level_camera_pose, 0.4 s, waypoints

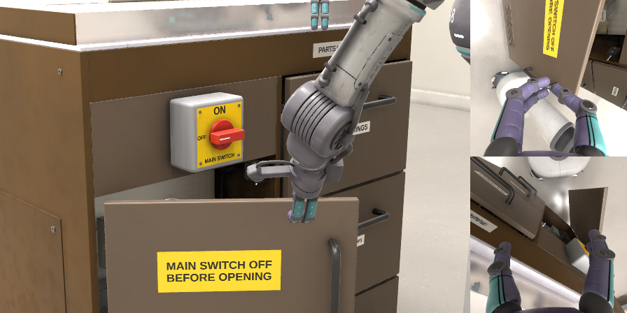R 126 84 1163, 0 100 0, -3 0 -100, 83, tips 0 -50 96, 8 49 97, -8 49 97. L 78 292 867, -6 79 61, -4 -61 79, 1, tips 0 8 94, 8 -4 95, -8 -4 95. Camera 951, 0 25 97, 100 0 0
R532521541500600500497500400083t500500500i500500500m500500500 L520573467494579561496439579001t500500500i500500500m500500500

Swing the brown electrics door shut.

L520583472491564576494423564000t500500501i500497501m500497501
